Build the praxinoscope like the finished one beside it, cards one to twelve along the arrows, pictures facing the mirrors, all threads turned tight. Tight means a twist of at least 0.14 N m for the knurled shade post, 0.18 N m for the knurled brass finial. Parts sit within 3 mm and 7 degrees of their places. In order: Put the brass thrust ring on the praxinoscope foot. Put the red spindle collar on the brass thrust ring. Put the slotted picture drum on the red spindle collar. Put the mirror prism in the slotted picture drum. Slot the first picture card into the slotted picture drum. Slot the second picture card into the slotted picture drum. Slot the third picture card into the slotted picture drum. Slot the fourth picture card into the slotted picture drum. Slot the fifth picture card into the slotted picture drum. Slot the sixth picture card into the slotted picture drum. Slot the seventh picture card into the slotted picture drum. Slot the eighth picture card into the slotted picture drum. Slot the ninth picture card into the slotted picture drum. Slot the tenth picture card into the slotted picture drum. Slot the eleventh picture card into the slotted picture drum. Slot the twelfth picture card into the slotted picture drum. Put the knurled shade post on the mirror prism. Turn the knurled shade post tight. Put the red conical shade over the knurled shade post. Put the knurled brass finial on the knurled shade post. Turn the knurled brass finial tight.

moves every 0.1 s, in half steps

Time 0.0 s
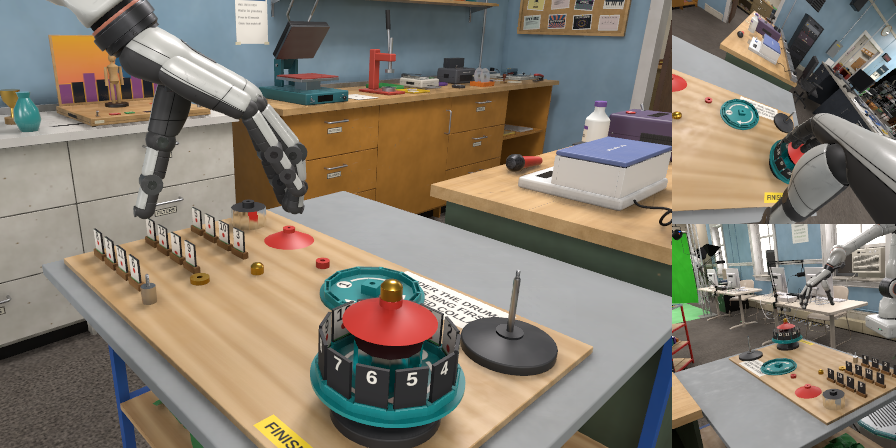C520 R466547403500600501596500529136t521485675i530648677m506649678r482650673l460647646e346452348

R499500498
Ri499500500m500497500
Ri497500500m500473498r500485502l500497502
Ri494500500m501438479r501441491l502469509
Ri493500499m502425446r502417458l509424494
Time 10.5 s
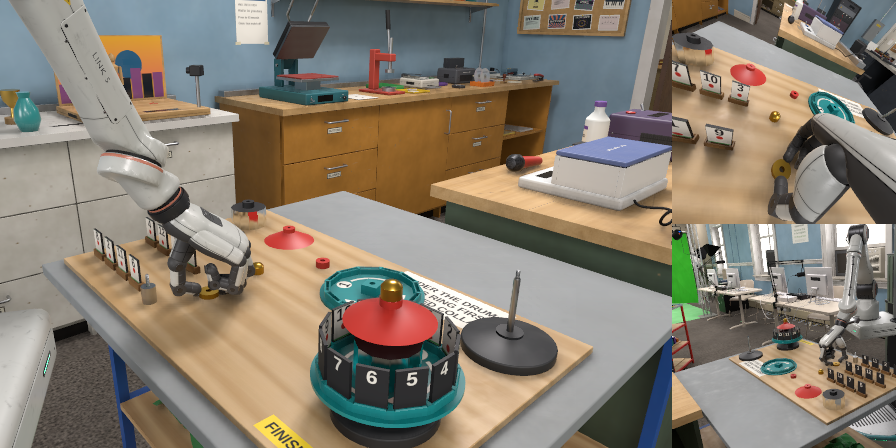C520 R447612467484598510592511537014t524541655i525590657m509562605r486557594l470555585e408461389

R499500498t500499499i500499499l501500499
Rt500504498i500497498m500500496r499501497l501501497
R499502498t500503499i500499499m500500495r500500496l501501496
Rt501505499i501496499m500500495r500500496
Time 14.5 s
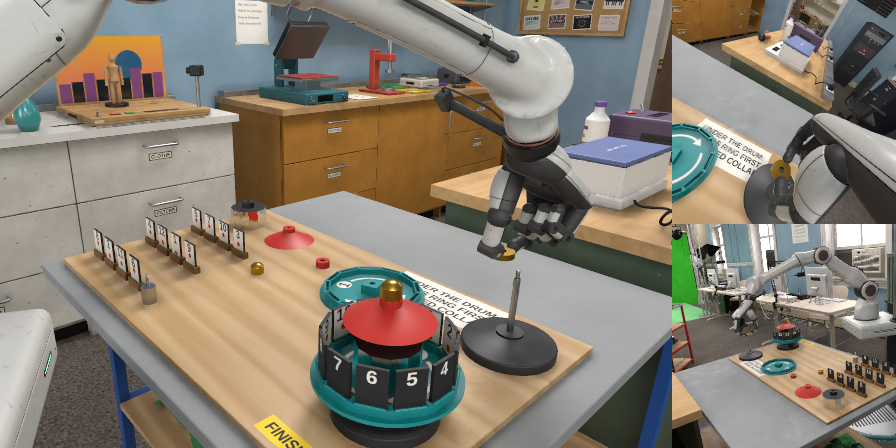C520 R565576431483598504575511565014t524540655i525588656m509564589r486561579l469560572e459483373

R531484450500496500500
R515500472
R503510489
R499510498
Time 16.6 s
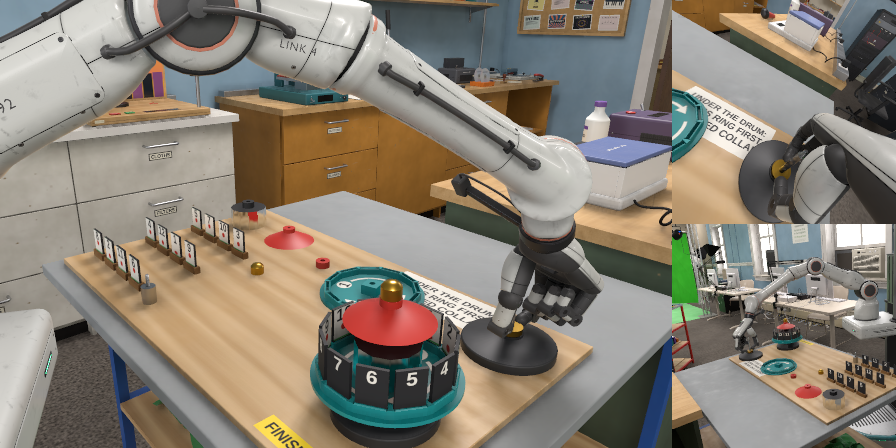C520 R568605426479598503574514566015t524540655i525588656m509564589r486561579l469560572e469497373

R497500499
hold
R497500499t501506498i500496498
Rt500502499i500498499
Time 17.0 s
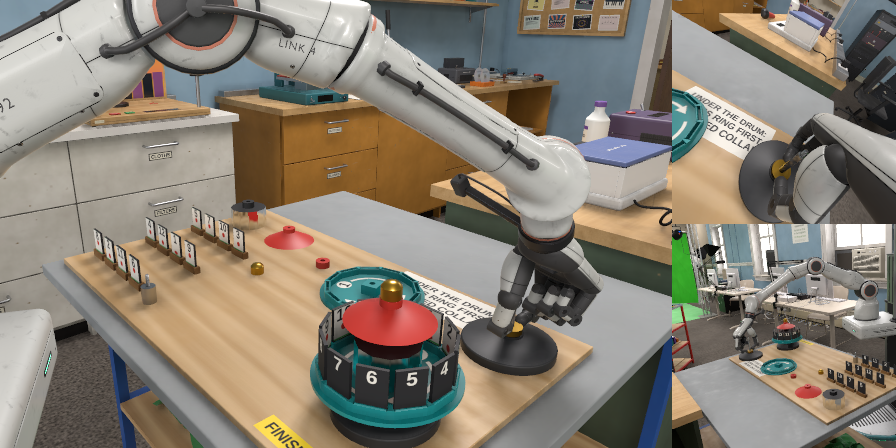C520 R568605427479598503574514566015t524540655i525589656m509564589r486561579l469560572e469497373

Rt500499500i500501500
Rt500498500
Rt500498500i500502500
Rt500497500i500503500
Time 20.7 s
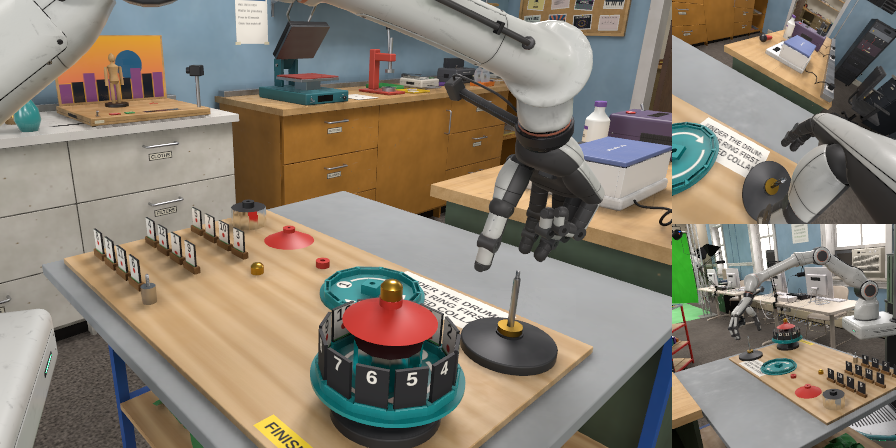C520 R563574432480598504574513566113t522501677i533634678m509637678r486557594l470556584e460484372

R444516553499502494500t500511500i500488500m500487500
R442518554497502495500t500514500i500487500m500488500
R439520556497502495500t500513500i500488500m500488500
R440520558500502496500t500510500i500488500m500488500
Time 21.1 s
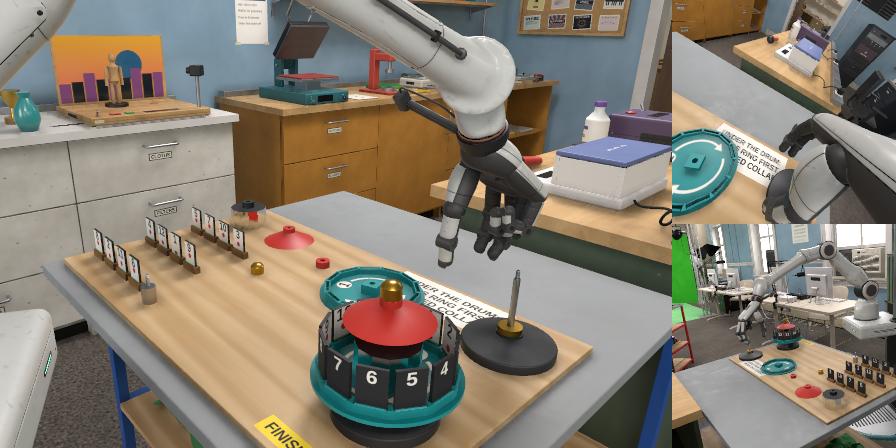C520 R551579444484599502576510564082t521517677i533618678m509621678r486557594l470556584e452477377

R440518558500500496500t500509500i500488500m500488500
R440518558500500496500t500509500i500488500m500488500
R440520558500502496500t500509500i500488500m500488500
R439520556499502494500t500509500i500489500m500488500
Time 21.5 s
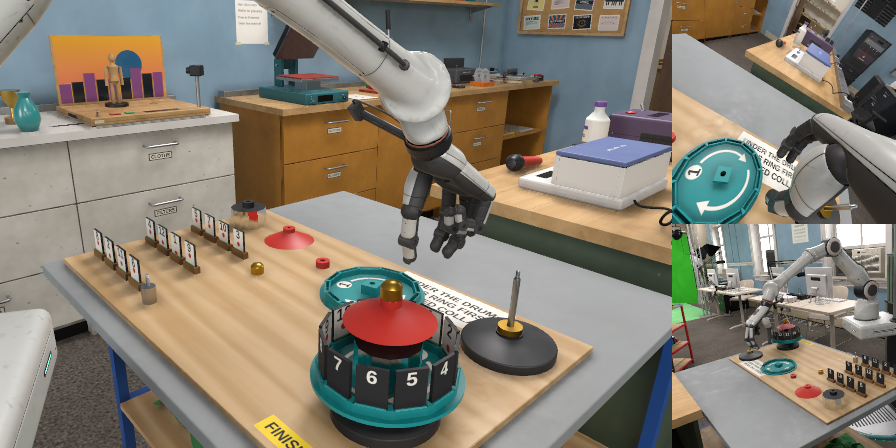C520 R538584458488599502577508563055t521528677i533602678m509605678r486557594l470556584e445473382

R439518556t500509500i500495500m500491500
R440518558500502496500t500503500i500497500
R442520557499502494500t500503500
R439520556t500502499i500498500m500499500
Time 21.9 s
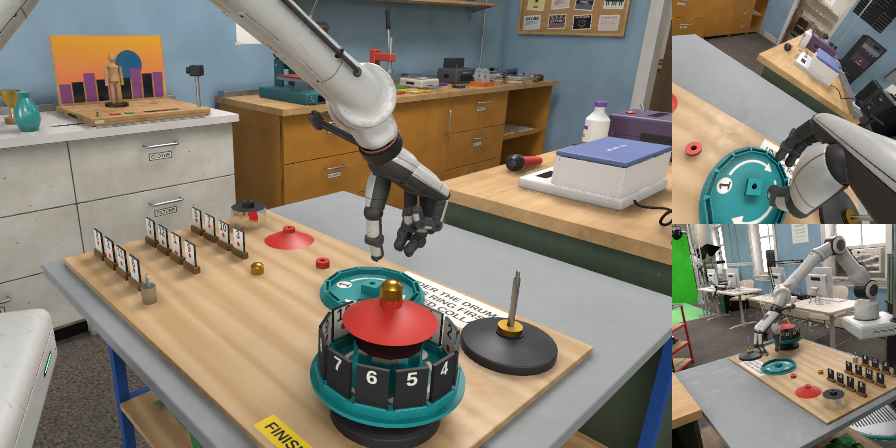C520 R525589471492600501578506562043t521534677i533598678m508598678r486557594l470556584e439472387

R439518556500500496500t501511498i500494499m500495499r500501497l500500498
R440520558500502496500t500502500i500499500m501500500r499500500l501500500
R440520558500502496500t500507499i500497499m500497499r500500498l500500498
R439520556500502496500t499496501i500503501m500502501r500500502l500500501
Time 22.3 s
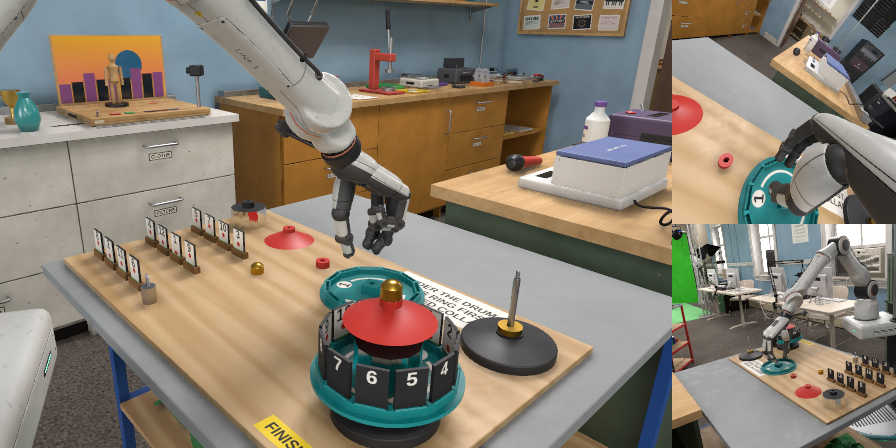C520 R512594484495600500579503561033t522541676i533594677m509595677r486557592l470556583e434472394

R440518558500502496500r500500501
R440518558500502496500
R442520554500502496500i500501500
R451518545500502496500
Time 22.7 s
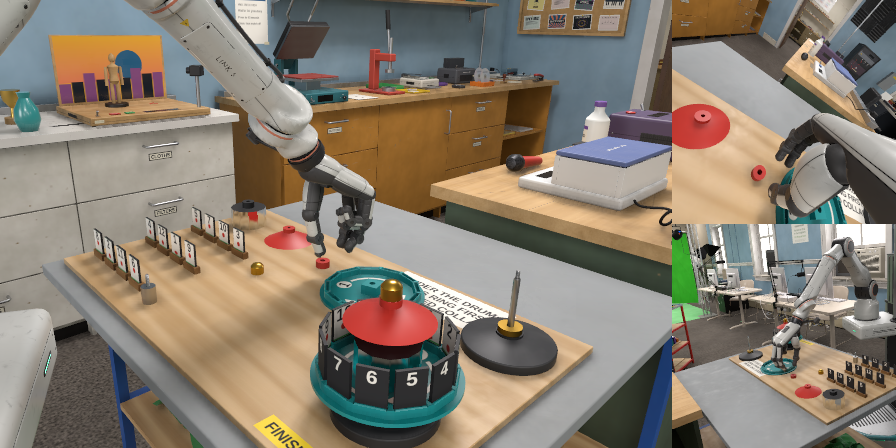C520 R500598496499600500580501560039t521536677i533597678m509597678r486557594l469556584e429475401

R464516534500500496500
R480518517
R491516505
R498510496
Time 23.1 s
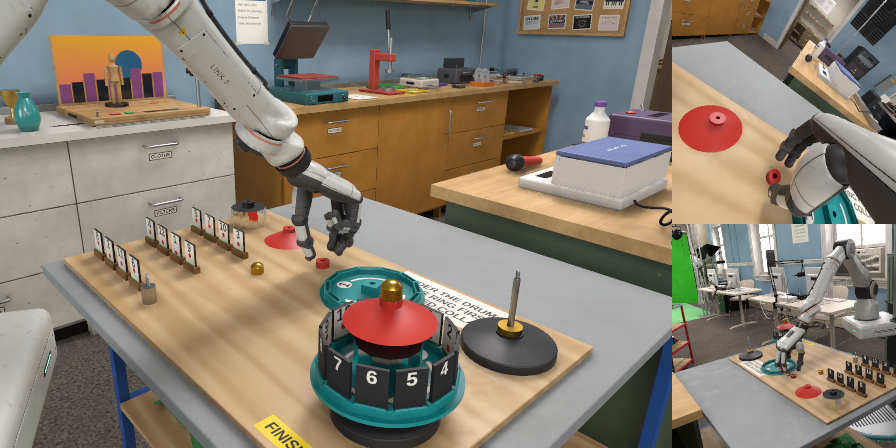C520 R496602500500600499580500560040t521536677i533597678m509597678r486557594l469556584e428477405

R500506496
hold
hold
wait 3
R499500498
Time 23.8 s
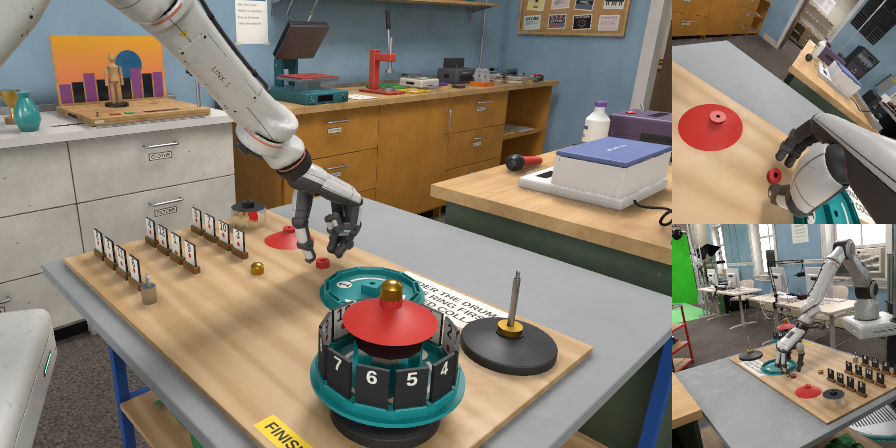C520 R496603500500600500580500560040t521536677i533597678m509597678r486557594l469556584e428478405

R499502498502502499500
R498506496
R496508497
R497508499
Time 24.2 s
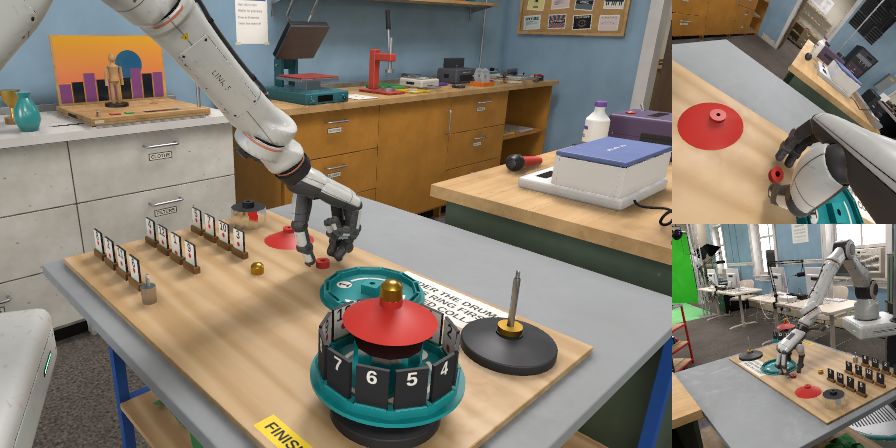C520 R496605500501600500580499559040t521536677i533597678m509597678r486557594l469556584e428478406

R499506498
R499506498
R498506496
R499504498
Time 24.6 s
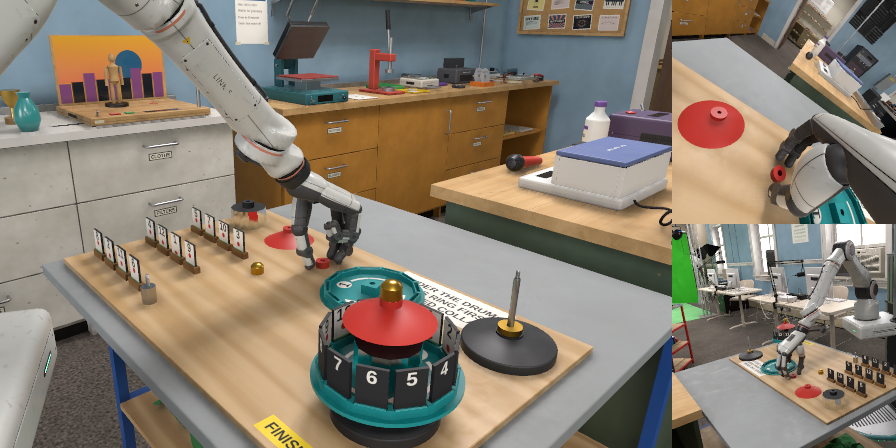C520 R496607500501600500580499559040t521536677i533597678m509597678r486557594l469556584e429479406

R499502498
R499504498
R499498498
hold
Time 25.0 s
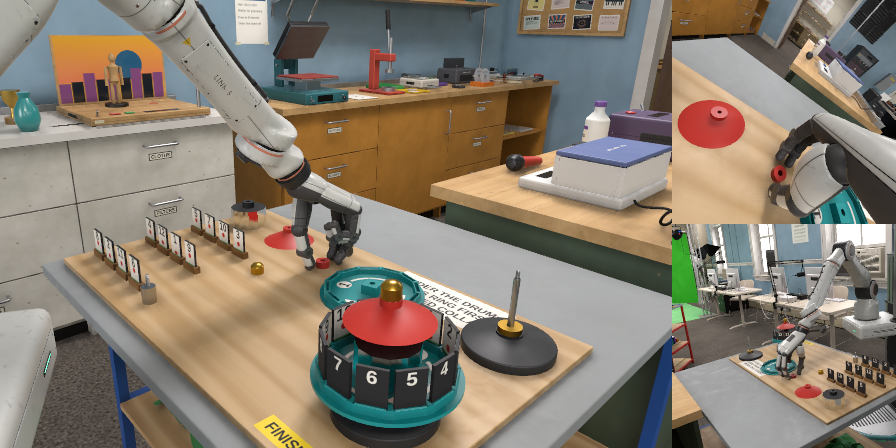C520 R496607500500600500580499559040t521536677i533597678m509597678r486557594l469556584e429479407

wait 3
Rt501499500
R498498496t501503500i500496500m500496500
Rt500505500i500494500m500495500
Ri500494500m500495500
Rt500504500i500494500m500495500
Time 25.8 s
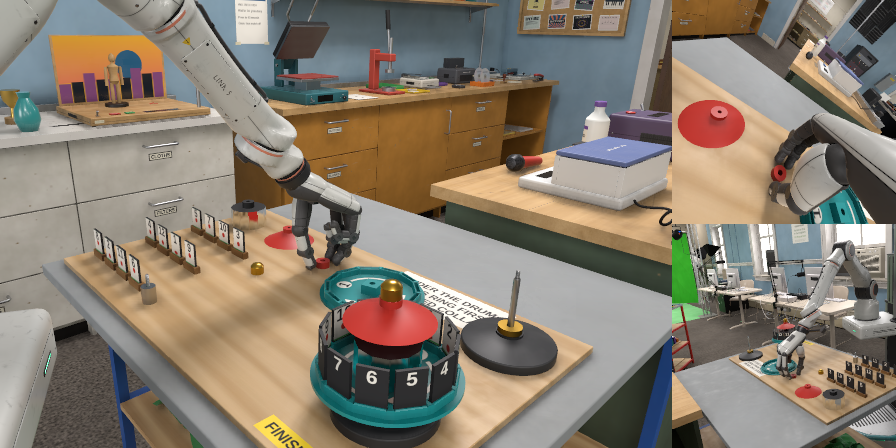C520 R496607500501600500580499559031t521540677i533592678m509592678r486557594l469556584e429479407

Rt500504500i500494500m500495500
R501498497t500505500i500494500m500495500
Rt500505500i500494500m500495500
Rt500505500i500497500m500495500
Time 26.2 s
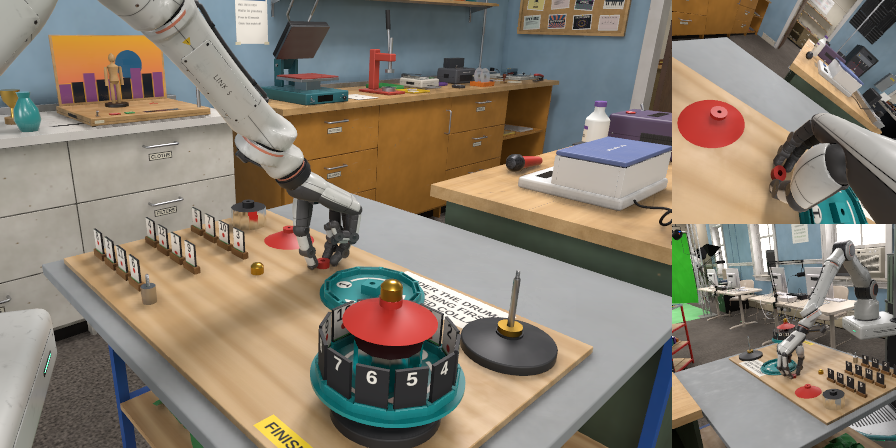C520 R496607500500600500580499559021t521543677i534585679m509586678r486557594l469556584e429479407

Rt500500499i500499500m500498500
Rt500505499i500496499m500498499
Rt501509497i499494498m500497498r500501497l501500497
Rt501513497i499494498m500496498r500500496l501501496
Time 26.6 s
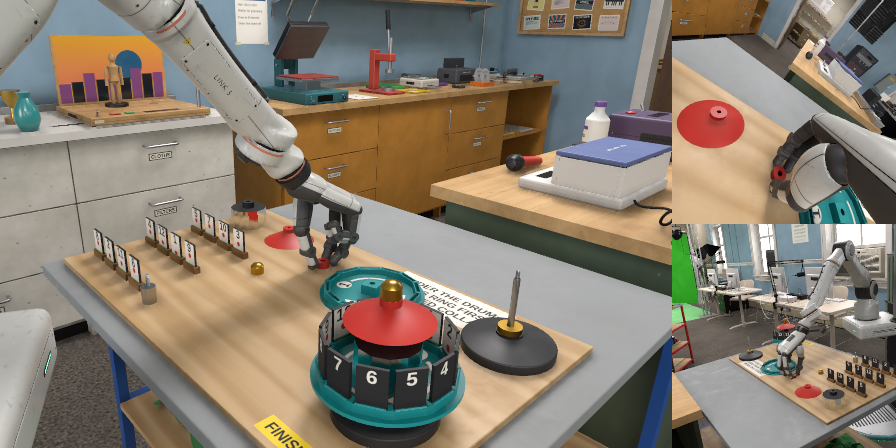C520 R496607500501600500581499559019t521543677i534584679m509585678r486557592l470556583e429479407

R499494498r500500496
R502480495m500496498r500500496l501501496
R511464486i499494498r500500496
R531460464500498500500r500501496l501501497
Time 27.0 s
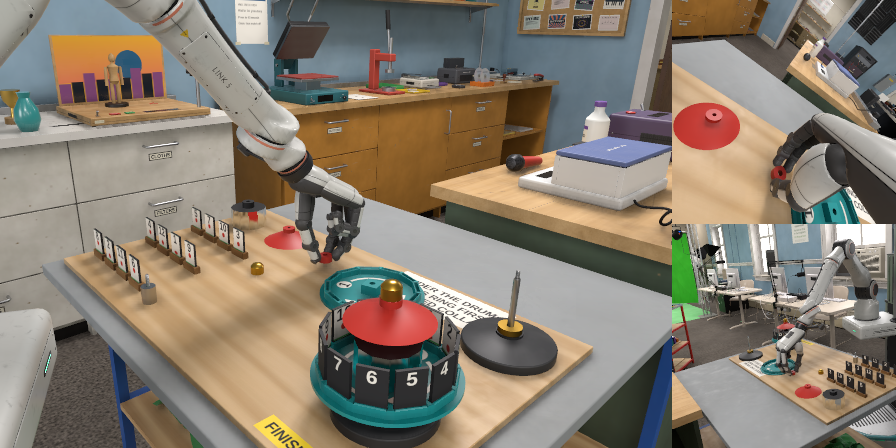C520 R498602498501600500580499560019t521544677i534584678m509585678r486557587l470557578e428477405

R552464444r500501496l500501497
R564468431501498502500
R567464429501496502500r500501496l500501497
R566466428
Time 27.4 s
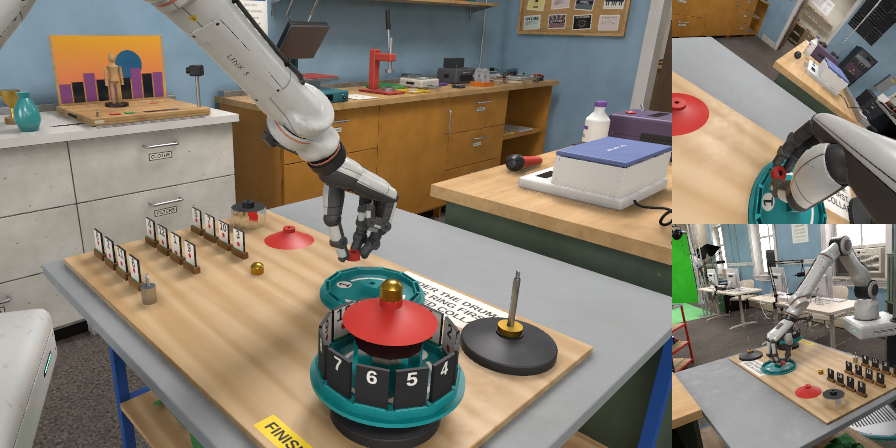C520 R512595483500600501579500561019t521544677i534584678m509585678r486558582l469559574e432473396

R567466429r499501497l500501497
R568464427499498498500
R566464428r499502499
R568464427498498501500
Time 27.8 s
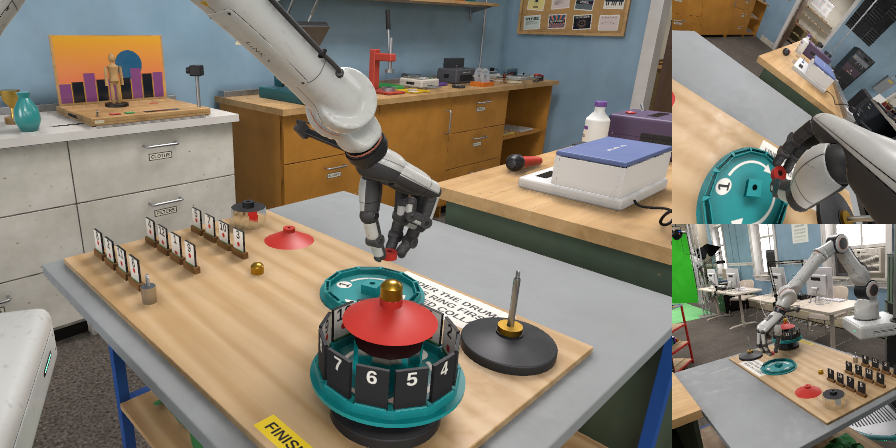C520 R527588468500600501578499562019t521544677i534584678m509585678r485560580l469559572e436470387

R567466429498496501500
R565466430
R568464427499498498500
R567466425500498500500
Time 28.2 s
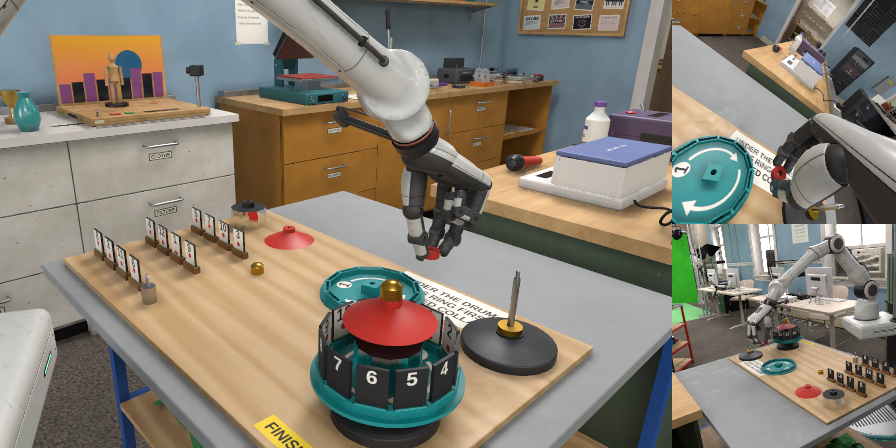C520 R542581452500600500577500564019t521544677i534584678m509585678r485560580l469559572e440470380

R566468428500498500500
R568466427499498498500
R566464428499498498500
R564466431500498500500
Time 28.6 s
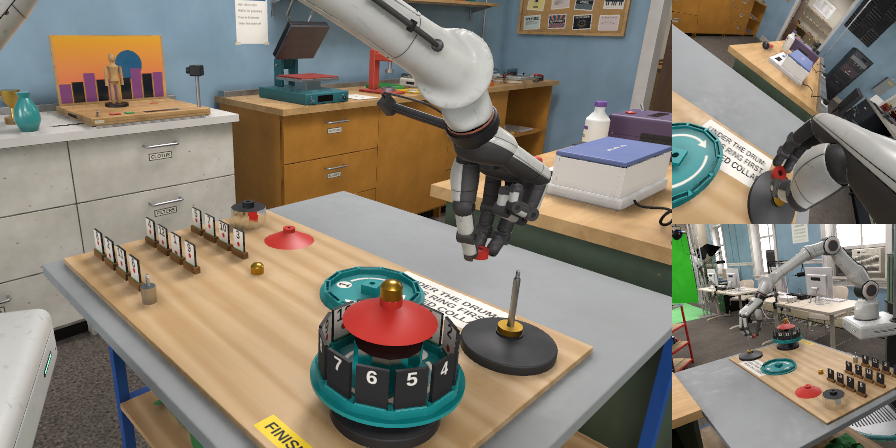C520 R557573437500600500576500565019t521544677i534584678m509585678r485560580l469559572e446471374

R561470435500498500500
R548480448t502511497r500501499
R531488464
R513502482499498498500
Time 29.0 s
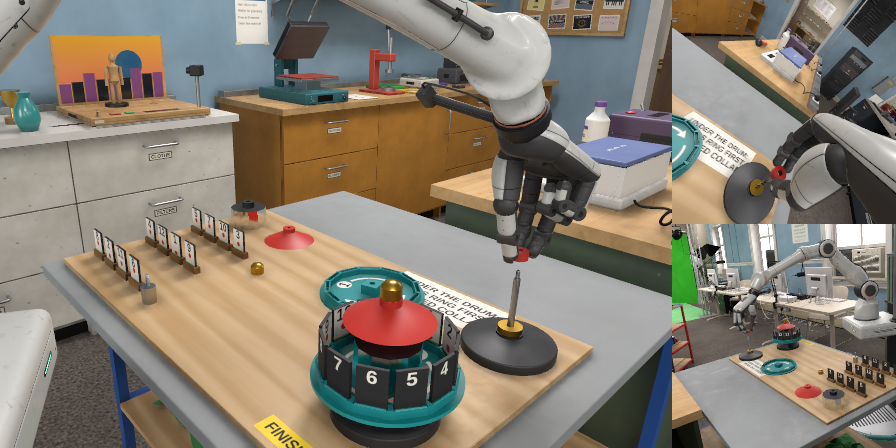C520 R567570427500600500575500566019t521544677i534584678m509585678r486561579l469559572e451475371

R504510494
R499510498
R499506498
hold
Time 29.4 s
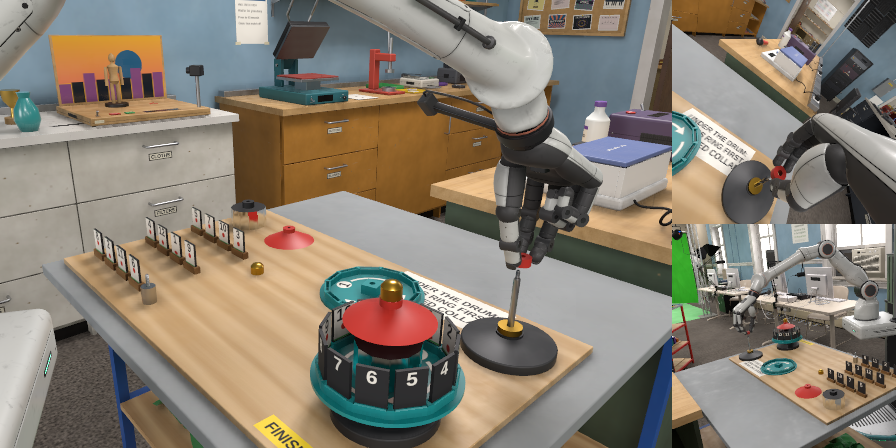C520 R567572427500600500574500567019t522544677i534584678m509585678r486561579l469559572e452475370

R497500499
hold
hold
R497500499
R497508499503500501500
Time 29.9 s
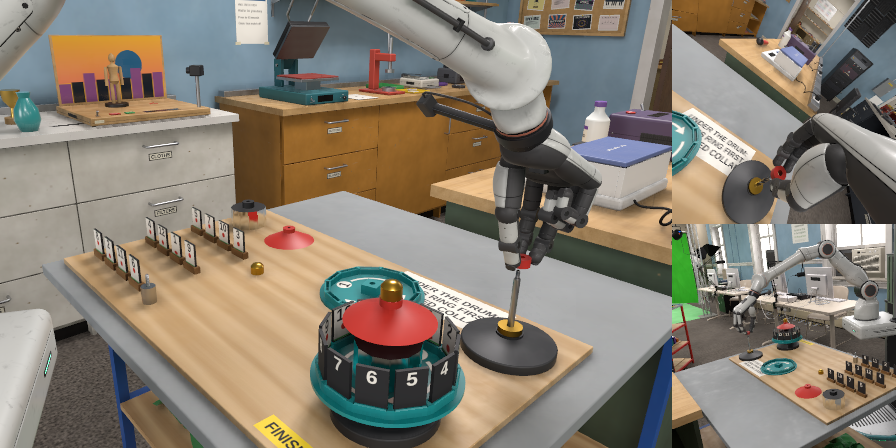C520 R567573427501600500574500567019t522544677i534584678m509585678r486561579l469559572e452475371

R497518499504500500500
R497526499
R497528499
R497536499
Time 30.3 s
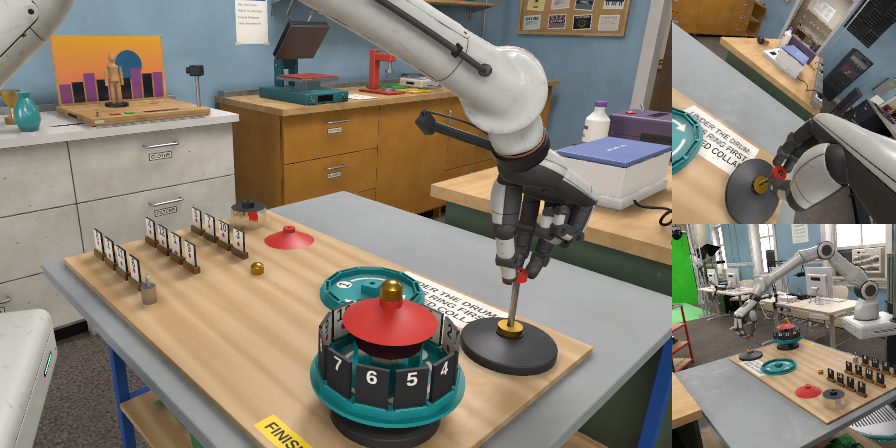C520 R567579427500600502574499567019t522544677i534584678m509585678r486561579l469559572e454477371

R497546499
R497558499
R497562499
R497558499
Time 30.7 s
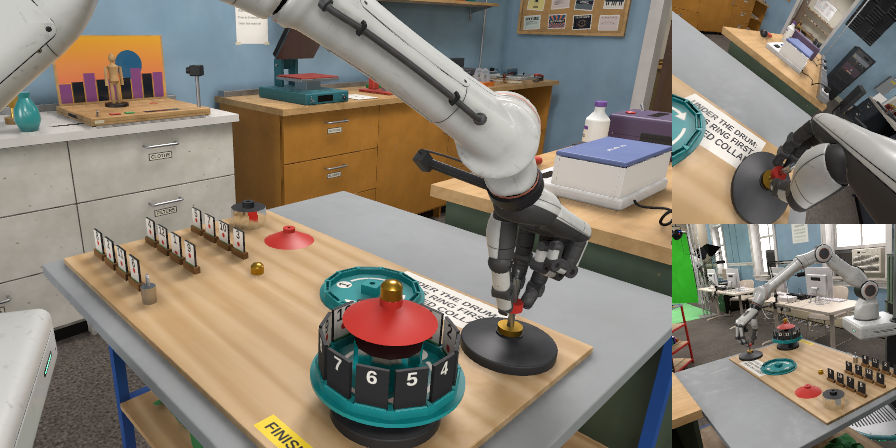C520 R567592427500600501574499567019t521544676i534584678m509585678r486561579l469559572e457481372

R497548499
R497526499t503511498
hold
hold
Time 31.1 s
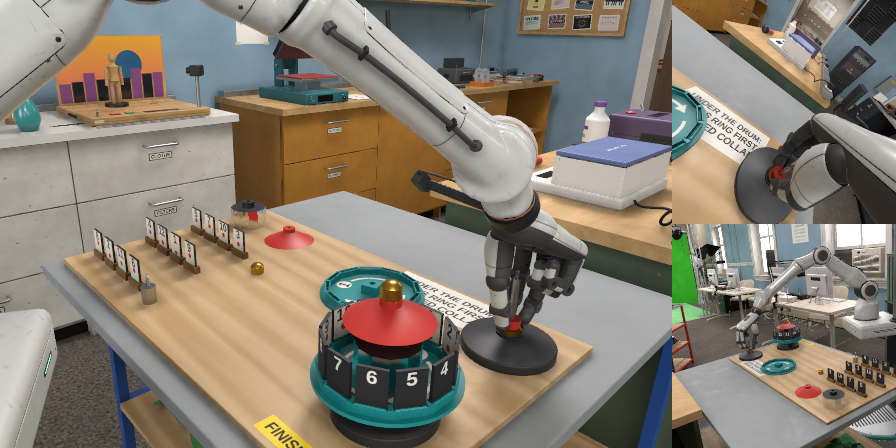C520 R567597427501600502574499567019t522544677i534584678m509585678r486561579l469559572e459483372

hold
Rt502508498i499495499m500496499
Rt501503499i500498499m500499499
Rt500499500i500501500m500501500
Rt500499500i500501500m500501500
Rt500498500i500502500m500502500
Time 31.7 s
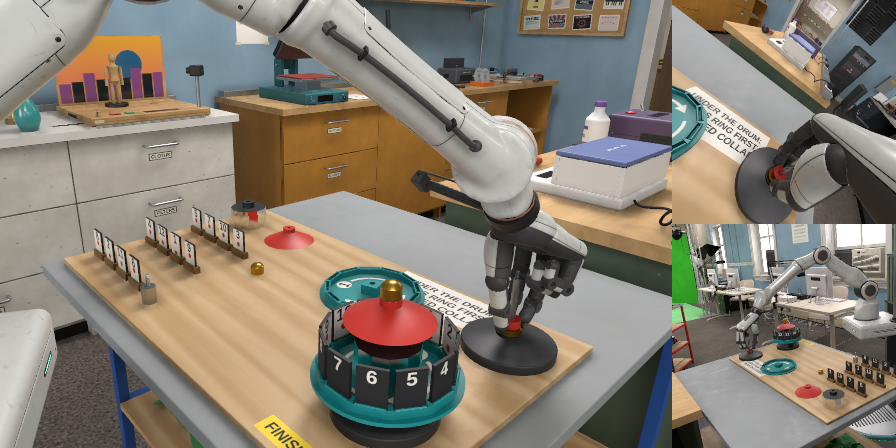C520 R567597427500600502574499567022t522543677i534585679m509587678r486561579l469559572e459483372

Rt500498500i500503500m500502500
Rt500495500i500507500m500506500r500499502l500499502
Rt500491500i499512500m500511500
Ri499511500m500510500r500497508l501497507
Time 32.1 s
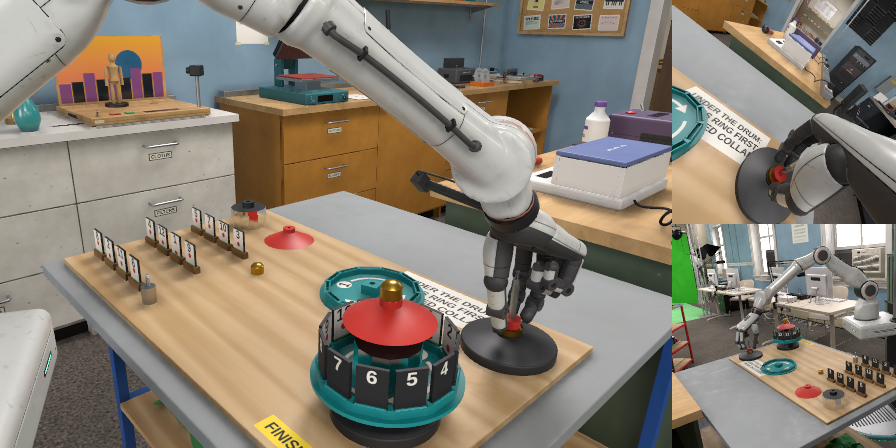C520 R567597427500600502574499567039t521535677i534596679m509596678r486560582l469558574e459483373

Rt500496500r500498506l501498505
Ri500502500l501498508
Rr500500503
Rr500500503l501499505
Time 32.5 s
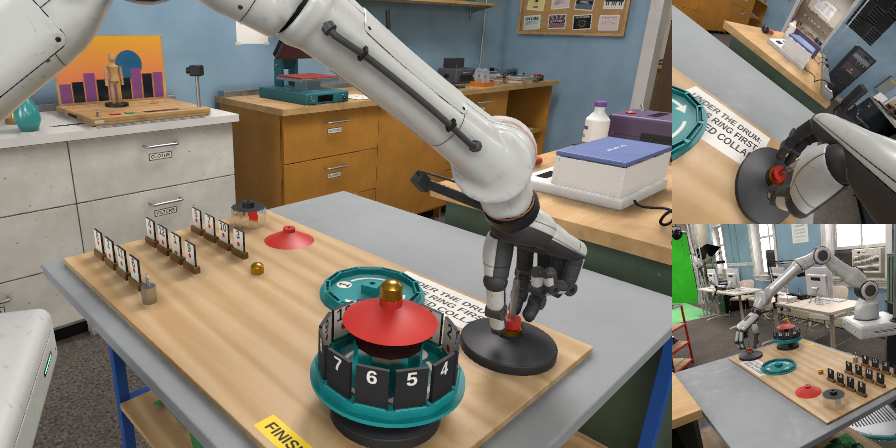C520 R567597427501600502574499567045t521533677i534600679m509599678r486558589l469555583e459483373

Rr500500503
R499492498r500500503
R499470498r500500503
R499444498
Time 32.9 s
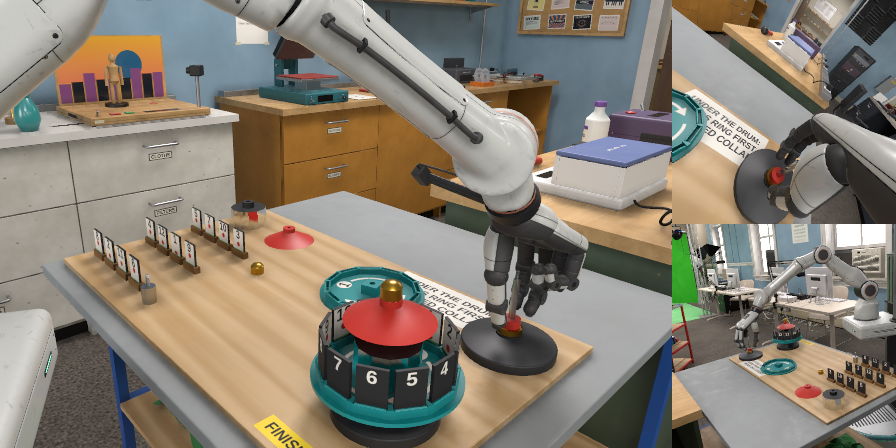C520 R567593427501600502574498567045t521533677i534600679m509599678r486558593l470555584e459482372

R499422498r500499502
R499414498500498500500
R498404501500496500500
R493406504501494502500
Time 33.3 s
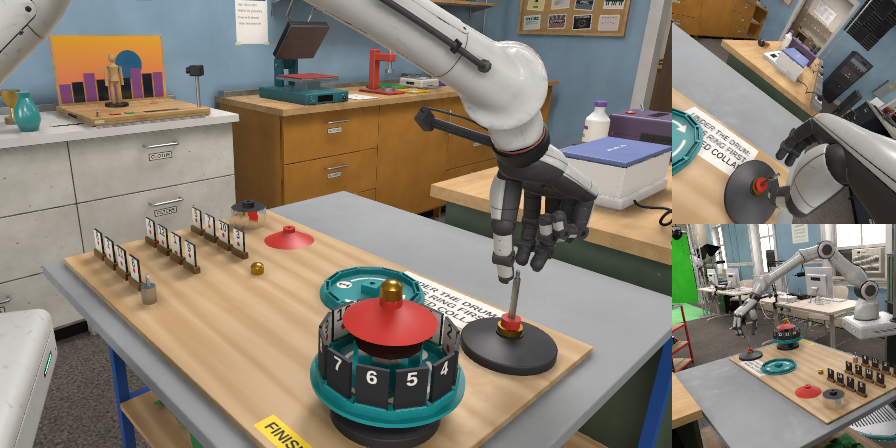C520 R567574428501600502573498568045t521533677i534600679m509599678r486557594l470555584e453476370

R470442524499492503500
R445486546498490501500
R430524561498488501500
R429538559500488500500
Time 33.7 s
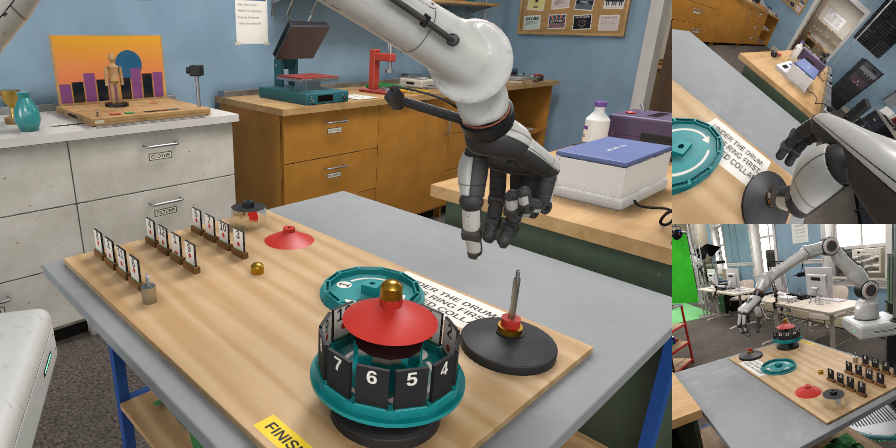C520 R555572438501600501568499574045t521533677i534600679m509599678r486557594l470555585e447472372

R427544560500488500500
R429544559500488500500
R431542558501488502500
R430544556501488502500
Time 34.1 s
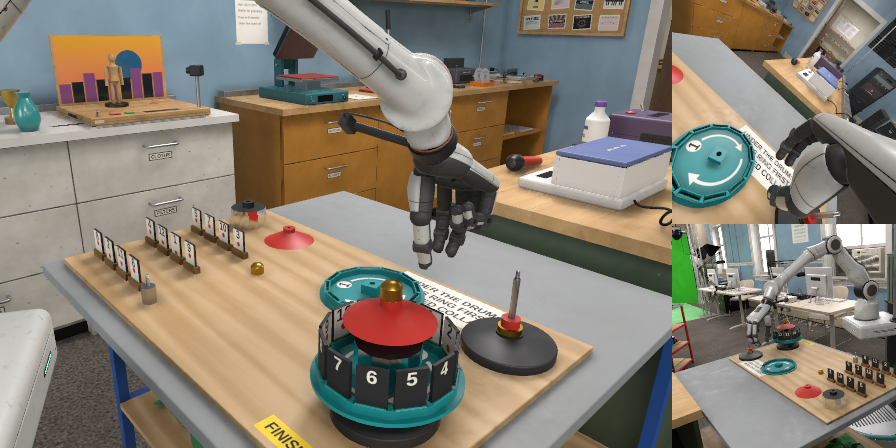C520 R540583451500600501561499580045t521533677i534600679m509599678r486557594l470555584e443470377

R430544556500488500500
R431542558500490500500
R433542557501490502500
R437540553501490502500
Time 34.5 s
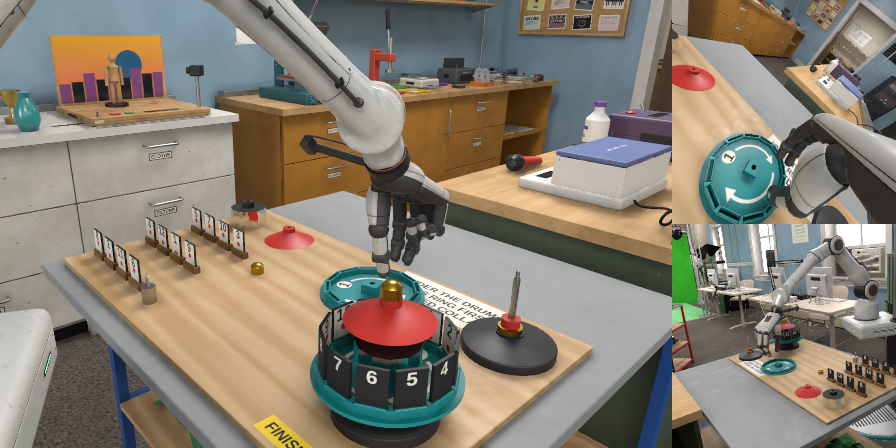C520 R525593464500600500554500584045t521533677i534600679m509599678r486557594l470555585e441471383

R450532539500492500500
R466526526500494500500
R483520511
R494516501
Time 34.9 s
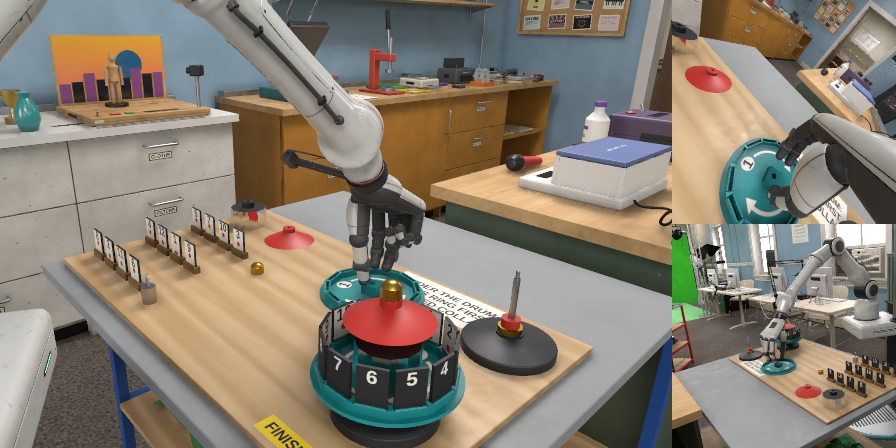C520 R519599470500600499551500586045t521533677i534600679m509599678r486557594l470555584e440473387

R499508498503500501500
R501504497
hold
hold
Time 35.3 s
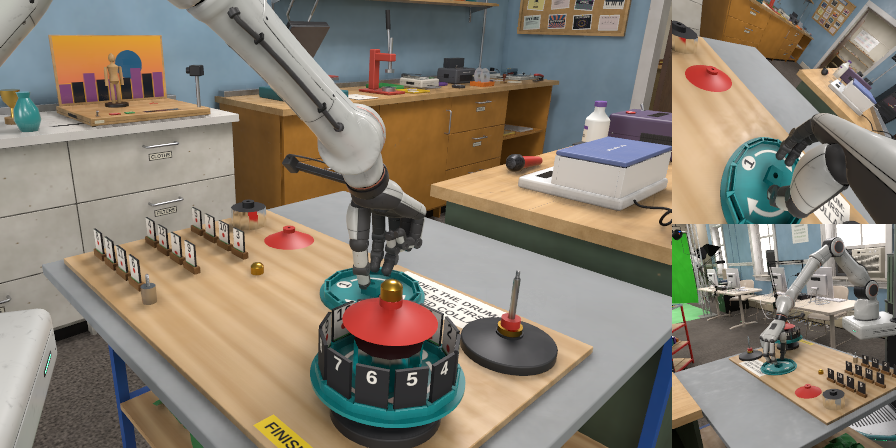C520 R519600470500600500551500586045t521533677i534600679m509599678r486557594l470555584e441474388

R499498498
hold
R499500498
R499508498
R499518498
R499522498
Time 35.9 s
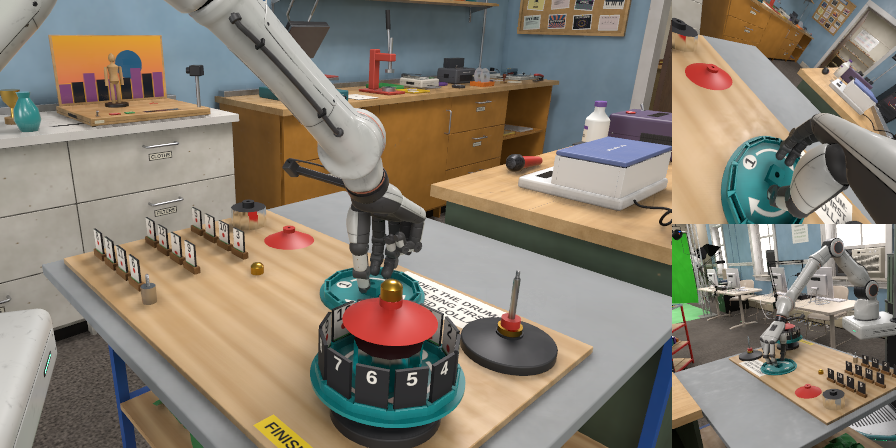C520 R519602470500600500551500586045t521533677i534600679m509599678r486557594l470555585e442475388

R499520498
R498512496
hold
hold
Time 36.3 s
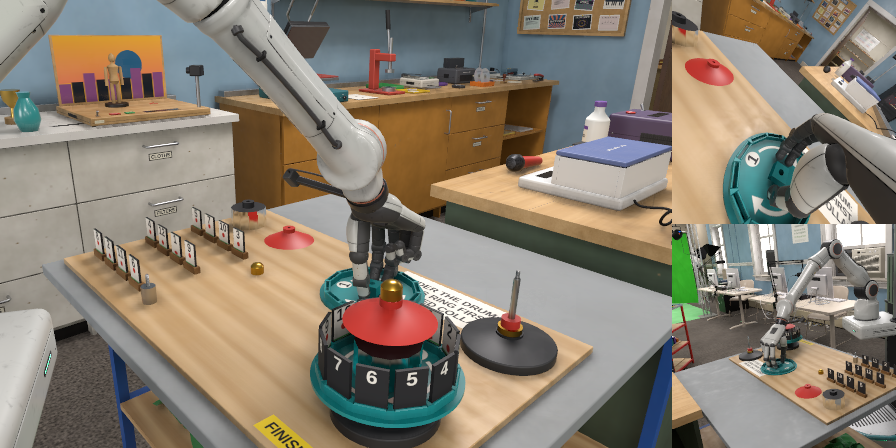C520 R519605470500600500551500586045t521533677i534599679m509599678r486557594l470555585e443476389

hold
Rt500504500i500495500m500497500
Rt500506500i500493500m500495500
Rt500506500i500493500m500495500
Rt500505500i500493500m500495500
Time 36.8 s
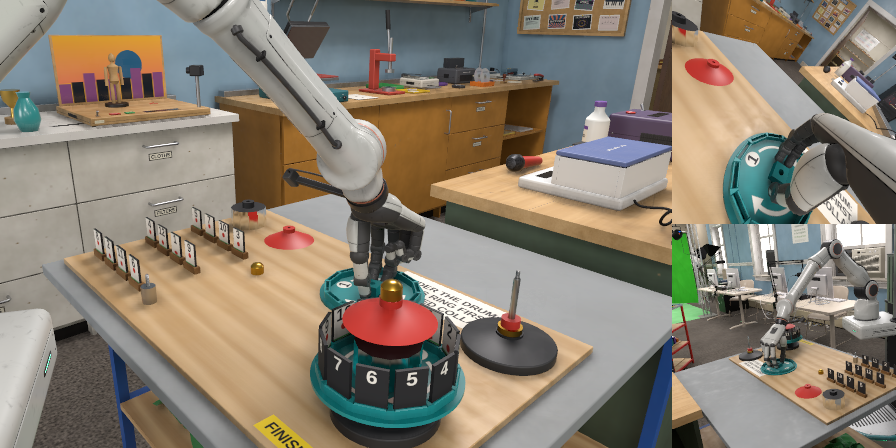C520 R519605470500600500551500586034t521539677i534593679m509595678r486557594l470555584e443476389

Rt500505500i500493500m500495500
Rt500505500i500498500m500495500
Rt500500499i500499499m500495500
Rt500503499i500496499m500499500
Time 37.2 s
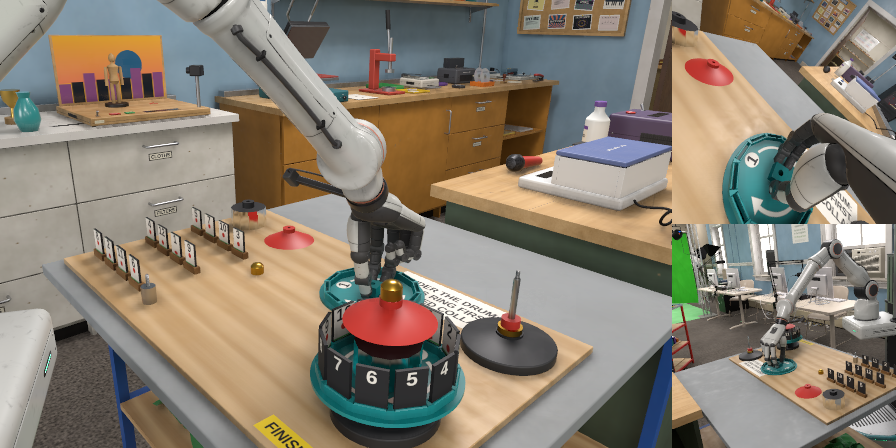C520 R519605470500600500551500586028t521540677i534589678m509589679r486557594l470555584e443476389

Rt500509497i499492498m500497498r500501498l500501499
Rt501517496i499491498m499495497r500500496l501501497
R499494498t502521495i498489497m499492497r500500496l501501496
R499476498r500500496l501501496
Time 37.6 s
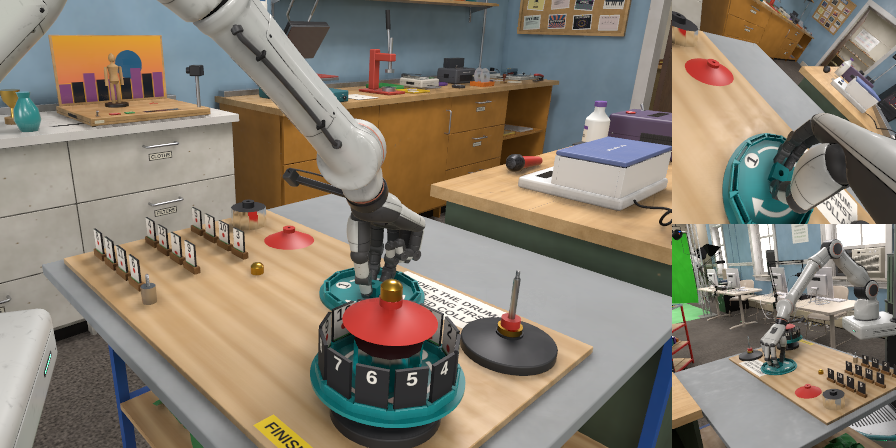C520 R519605470500600500551500586025t521543677i534588679m509589678r486557590l470556581e443476389

R499454498499504498500r500500496l501501496
R499426498499510498500r500500496l501501497
R503410496500514500500r500501496l500501497
R515408486500520500500r500501496l500501497
